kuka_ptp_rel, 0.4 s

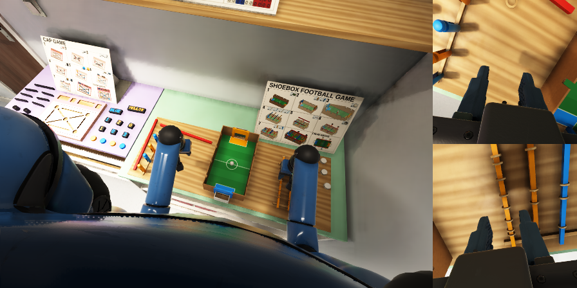R joints -3 1 99 0 -100 3, 442 -195 99, 0 0 -100, 1 -100 0, 36. L joints 7 -10 119 -1 -95 8, 410 262 148, 22 5 -97, 27 -96 1, 40. Torso joints 802. Base. Camera 92 18 909, 46 13 -88, 28 -96 0

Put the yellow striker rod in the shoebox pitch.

R: PTP_REL {A1 0.12, A2 -0.02, A3 0.15, A4 -0.01, A5 -0.12, A6 -0.12}
L: PTP_REL {A1 21.00, A2 -2.75, A3 4.49, A4 3.61, A5 4.58, A6 -12.35}
